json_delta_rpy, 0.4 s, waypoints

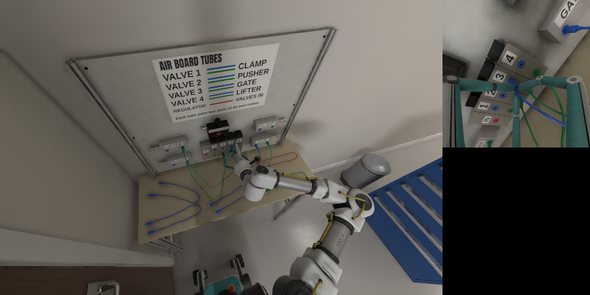R 694 -225 162, 95 0 -31, -31 0 -95, 11, tips 0 -11 167, 11 6 167, -11 6 167. Base. Head -16 53. Camera 216 -29 866, 57 -17 -80, -28 -96 0

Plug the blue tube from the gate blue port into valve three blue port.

{"arm": {"position": {"x": 3.4, "y": -0.2, "z": 2.1}, "rotation": {"roll": 0.0, "pitch": 0.1, "yaw": -0.1}, "grip": 0.00, "thumb": {"thumb_x": 0.0, "thumb_y": 6.7, "thumb_z": 0.0}, "index": {"index_x": -5.3, "index_y": -2.7, "index_z": 0.0}, "middle": {"middle_x": 4.7, "middle_y": -3.1, "middle_z": 0.1}}, "head": {"pan": 0.0, "tilt": 0.1}}
